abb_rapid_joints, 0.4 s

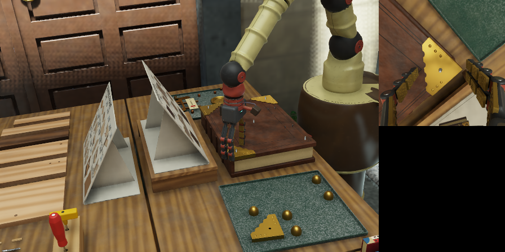R joints -14 24 28 82 0 46 69, 639 148 961, 0 0 -100, 83 56 0, 98. Torso joints 255. Base. Camera 1263 1250 1720, -34 -82 -46, -91 42 -7
MoveAbsJ [-13.6,23.9,27.9,81.6,-0.1,46.4,69.4], vmax, fine, tool0;
g_MoveTo 98.0;
Set_torso [255.0];
Set_base [0.0,0.0,0.0];

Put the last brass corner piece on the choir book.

MoveAbsJ [-15.6,22.9,25.5,80.0,-0.1,51.3,66.0], vmax, fine, tool0;
Set_base [0.2,0.0,0.0];
